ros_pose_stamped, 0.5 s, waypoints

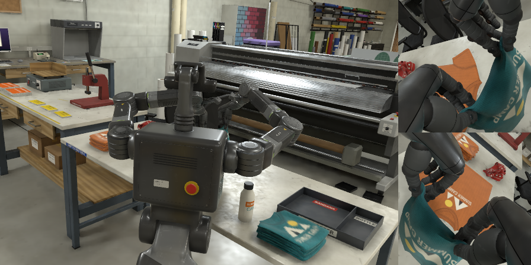R 566 -74 279, -6 3 -100, 49 87 0, 2, tips 14 35 125, 21 51 126, 5 53 126, -13 47 122, -27 49 110. L 510 19 260, 0 -7 -100, -100 -2 0, 3, tips 17 -35 125, 24 -51 126, 3 -54 125, -13 -48 122, -28 -49 109. Base. Camera -1081 -250 778, 94 17 -31, 20 -98 6
right_pose: {position: {x: 0.5656, y: -0.0743, z: 0.2792}, orientation: {x: -0.254, y: -0.966, z: -0.008, w: 0.033}}
right_gripper: {position: 0.0018}
right_thumb: {thumb_x: 0.0141, thumb_y: 0.0351, thumb_z: 0.1253}
right_index: {index_x: 0.0213, index_y: 0.0512, index_z: 0.1259}
right_middle: {middle_x: 0.0046, middle_y: 0.0526, middle_z: 0.1261}
right_ring: {ring_x: -0.0128, ring_y: 0.0474, ring_z: 0.1217}
right_little: {little_x: -0.0272, little_y: 0.0492, little_z: 0.1096}
left_pose: {position: {x: 0.5103, y: 0.0194, z: 0.2598}, orientation: {x: 0.713, y: -0.700, z: 0.026, w: 0.026}}
left_gripper: {position: 0.0026}
left_thumb: {thumb_x: 0.0172, thumb_y: -0.0349, thumb_z: 0.1249}
left_index: {index_x: 0.0242, index_y: -0.0512, index_z: 0.1258}
left_middle: {middle_x: 0.0031, middle_y: -0.0538, middle_z: 0.1251}
left_ring: {ring_x: -0.0129, ring_y: -0.0477, ring_z: 0.1218}
left_little: {little_x: -0.0280, little_y: -0.0495, little_z: 0.1095}
base: {forward: 0.0000, left: 0.0000, turn_left: 0.000}

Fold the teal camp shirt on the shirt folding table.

right_pose: {position: {x: 0.5489, y: -0.0735, z: 0.2887}, orientation: {x: -0.360, y: -0.932, z: -0.012, w: 0.033}}
right_gripper: {position: 0.0000}
right_thumb: {thumb_x: 0.0189, thumb_y: 0.0681, thumb_z: 0.1111}
right_index: {index_x: 0.0191, index_y: 0.0326, index_z: 0.1180}
right_middle: {middle_x: 0.0045, middle_y: 0.0431, middle_z: 0.1203}
right_ring: {ring_x: -0.0125, ring_y: 0.0479, ring_z: 0.1215}
right_little: {little_x: -0.0276, little_y: 0.0496, little_z: 0.1096}
left_pose: {position: {x: 0.5158, y: 0.0328, z: 0.2698}, orientation: {x: 0.630, y: -0.776, z: 0.024, w: 0.025}}
left_gripper: {position: 0.0000}
left_thumb: {thumb_x: 0.0187, thumb_y: -0.0649, thumb_z: 0.1111}
left_index: {index_x: 0.0190, index_y: -0.0345, index_z: 0.1180}
left_middle: {middle_x: 0.0041, middle_y: -0.0470, middle_z: 0.1217}
left_ring: {ring_x: -0.0126, ring_y: -0.0466, ring_z: 0.1213}
base: {forward: 0.0002, left: 0.0002, turn_left: 0.000}
